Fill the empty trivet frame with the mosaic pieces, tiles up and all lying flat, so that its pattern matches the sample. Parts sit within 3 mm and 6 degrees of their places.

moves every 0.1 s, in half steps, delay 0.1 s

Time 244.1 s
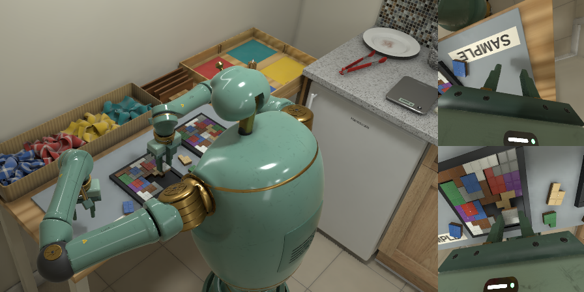C542 R470788540501600498568500573031e520736593 L419784484501600499404501473041e423737411

R455510471500498503497
R473510482499498501497
R489512494500500500497
R499512499500500500497
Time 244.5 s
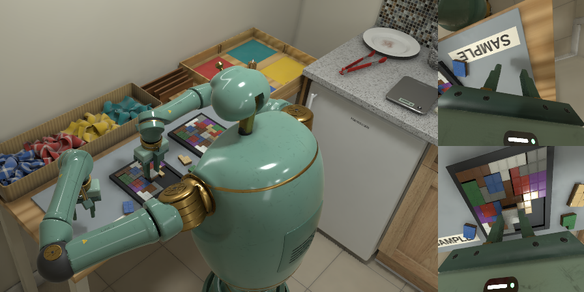C542 R464791536501600498567500574031e515737587 L419784484501600499404501473041e423737411

R501510501500500503497
R501506501500500503497
R500502500500500500497
R500498500500500500497
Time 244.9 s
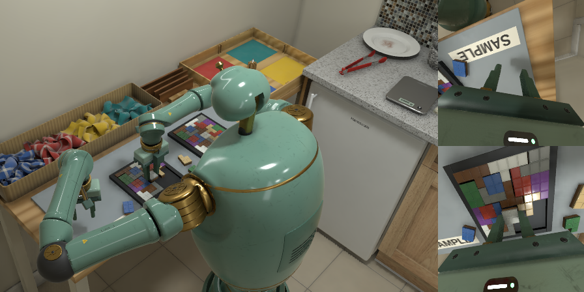C542 R464792536500600498567501574031e515738587 L419784484501600499404501473041e423737411

hold
R501498499500500500497
R501500499500500500497
hold
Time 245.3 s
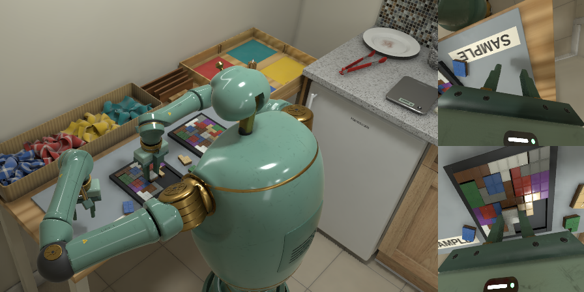C542 R464792536501600498567501574031e515738587 L419784484501600499404501473041e423737411

hold
R501498501500500500497
R501500501500500500497
R501502501500500500497
R501508501500500500497
R500510500500500500497
